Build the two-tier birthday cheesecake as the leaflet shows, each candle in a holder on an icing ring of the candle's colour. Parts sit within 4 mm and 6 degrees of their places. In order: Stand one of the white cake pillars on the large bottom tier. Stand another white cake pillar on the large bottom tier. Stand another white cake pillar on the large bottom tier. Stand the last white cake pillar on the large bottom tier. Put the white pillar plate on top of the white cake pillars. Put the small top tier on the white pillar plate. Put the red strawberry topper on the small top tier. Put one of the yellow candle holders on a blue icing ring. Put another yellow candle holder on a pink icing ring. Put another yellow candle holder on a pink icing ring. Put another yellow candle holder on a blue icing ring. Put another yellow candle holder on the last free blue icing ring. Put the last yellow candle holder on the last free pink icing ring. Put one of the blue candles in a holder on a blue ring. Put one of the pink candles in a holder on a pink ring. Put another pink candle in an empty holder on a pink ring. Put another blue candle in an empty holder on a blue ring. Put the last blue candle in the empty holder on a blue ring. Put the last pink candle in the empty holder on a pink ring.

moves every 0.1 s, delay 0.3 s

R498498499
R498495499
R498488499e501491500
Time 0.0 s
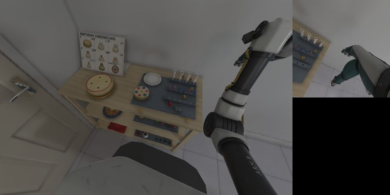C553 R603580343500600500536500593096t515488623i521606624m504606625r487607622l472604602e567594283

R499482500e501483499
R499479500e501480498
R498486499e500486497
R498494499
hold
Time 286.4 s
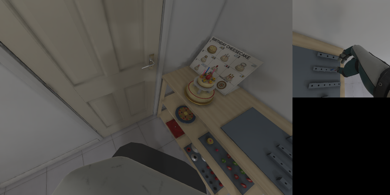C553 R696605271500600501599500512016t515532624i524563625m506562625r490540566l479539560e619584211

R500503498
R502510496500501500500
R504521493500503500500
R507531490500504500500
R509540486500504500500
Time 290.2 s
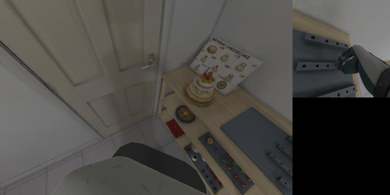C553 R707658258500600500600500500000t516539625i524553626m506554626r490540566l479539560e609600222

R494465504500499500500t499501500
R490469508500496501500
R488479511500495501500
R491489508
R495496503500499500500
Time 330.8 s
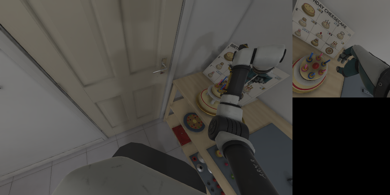C553 R633604349502600502594497533015t515532624i524562625m506563625r491540566l479540559e571595281

R504498497499519501500
R504498497499518500500
R504498497499517500500
R503498498500513500500
R501498498500509501500
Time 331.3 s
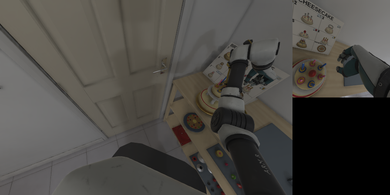C553 R636604348501600501600499499015t515532624i524562625m506563625r491540566l479540559e572587285

R500498498500505500500
hold
R498498499500500500500
hold
hold
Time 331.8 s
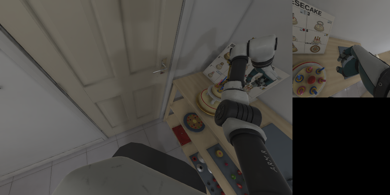C553 R638603347500600500598500478015t515532624i524562625m506563625r491540566l479540559e573581288

hold
R496499505500498500500
R492500511500495500500
R488503519500491500500
R486506523500489500500
R488510520500491500500
R493513512500495500500
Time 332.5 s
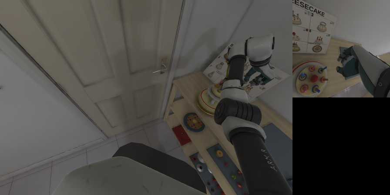C553 R636604351500600500598500483015t515532624i524562625m506563625r491540566l479540559e572580289

R497509505
R498502501501499500500
hold
hold
hold
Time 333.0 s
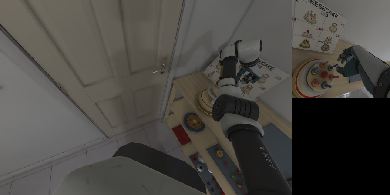C553 R633610358499600499600500493015t515532624i524562625m506563625r491540566l479540559e569577291

R497503499
R497508499500500499500
R498513499
R499514499
R499512499
R499508499
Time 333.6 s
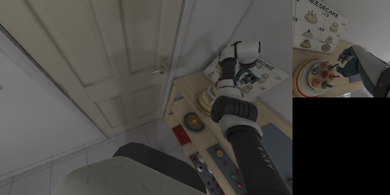C553 R633611358500600500600500494015t515532624i524562625m506563625r491540566l479540559e569579290

hold
hold
hold
Rt500505500i500495500m500496500
hold
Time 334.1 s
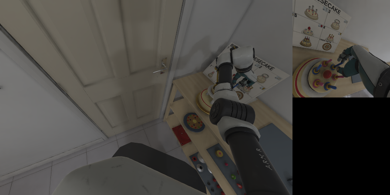C553 R633617358500600500600500494015t515532624i524562625m506563625r491540566l479540559e569581289

Rt500505500i500495500m500496500
Rt500504500i500495500m500495500
Rt499504500i500495500
Rt499504500i500495500m500495500
Rt500504500i500496500m500495500
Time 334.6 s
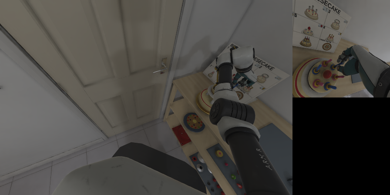C553 R633617358500600500600500494006t516537624i524557625m506558625r491540566l479540559e569581289

Rt500501500i499499500m500499500
Rt500501499
Rm500501499r500500499l500500499
hold
Rt500502500i500498500m500499500
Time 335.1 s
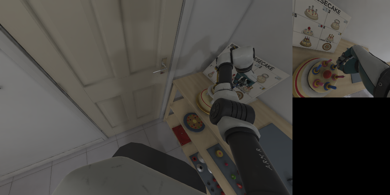C553 R633617358500600500600500494000t515540625i524552626m506554626r491540566l479540559e569581289

Ri500498499
R498498499500500499500
R495499500498500493500
R492499502497500488500
R492500502498500490500t500501499i499500500
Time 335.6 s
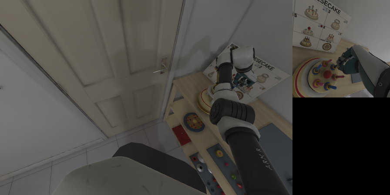C553 R633617358500600500600500494000t515540625i524552626m506554626r491540565l479540558e569581289

R496500500t500499499i500502500m500501499r500500501l500500501
R499501498t500498500i500503500m500501500
R500502498t500494500i500507500m500505500
R499502499t500492500i501510500m500509500
R498500499i500508500m500507500
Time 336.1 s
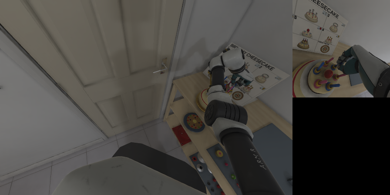C553 R631618359513599497599487494000t515539624i523553625m506555625r491540565l478540559e565583289

Ri500504500
R497495499
R497489499i500499500
R498482499
R499472499500499500500
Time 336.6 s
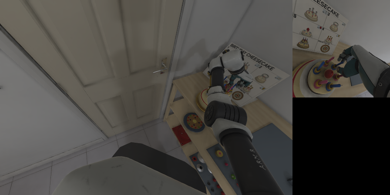C553 R631619359512599497599488494016t515531624i524563625m506563625r491540566l478540559e565584289

R499466499500498500500
R498470500499496500500m500499500
R498480501499495500500
R498490500500496500500
hold
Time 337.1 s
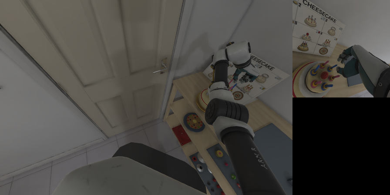C553 R631608359512599498599488496016t515531624i524562625m506563625r491540566l478540559e565582290

hold
hold
R498497500500498500500
R497497501499495500500
R496497502499491500500
R495498504500487501500
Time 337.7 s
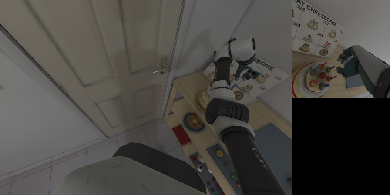C553 R631604359512599498599488501016t515531624i524562625m506562625r491540566l478540559e565581290

R495498505500483502500
R496498505499481502500
R496497506499480501500
R495498506499480501500
R495497506499480502500
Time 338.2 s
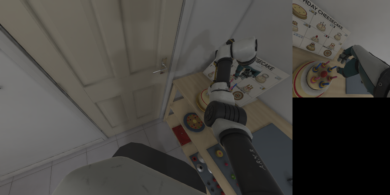C553 R630604361511599499598490519016t515531624i524562625m506562625r491540566l478540559e565585289

R496497506499480502500
R496497506500480502500
R495498506500480502500
R495498506500480502500
R495498506499480501500
